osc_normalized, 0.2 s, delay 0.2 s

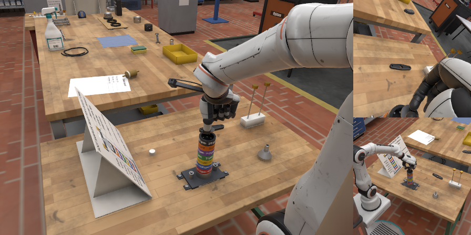R 525 -63 220, 0 1 -100, 77 -64 -1, 0, tips 24 53 154, 26 79 157, 9 62 97, -14 59 86, -30 57 78. Base. Camera -100 295 725, 78 -30 -55, -34 -94 3

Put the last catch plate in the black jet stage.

[0.001, -0.001, -0.017, 0.000, 0.000, 0.000, 1.00, 0.000, 0.000, 0.000, 0.000, 0.000, 0.000, 0.000, 0.000, 0.000, 0.000, 0.000, 0.000, 0.000, 0.000, 0.000, 0.000, 0.000, 0.000]
